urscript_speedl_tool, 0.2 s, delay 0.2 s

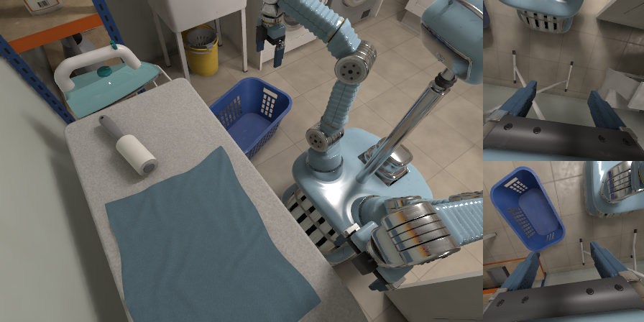R 86 586 787, 0 100 0, 54 0 -84, 94. L 240 586 96, 0 100 0, 54 0 -84, 94. Camera 1424, -2 86 51, 100 2 0

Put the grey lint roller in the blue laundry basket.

speedl(in_tool([-0.002, -0.001, -0.055, 0.00, 0.00, 0.00]), a=5) # right
rq_move(0) # right
speedl(in_tool([-0.002, 0.000, -0.055, 0.00, 0.00, 0.00]), a=5) # left
rq_move(0) # left
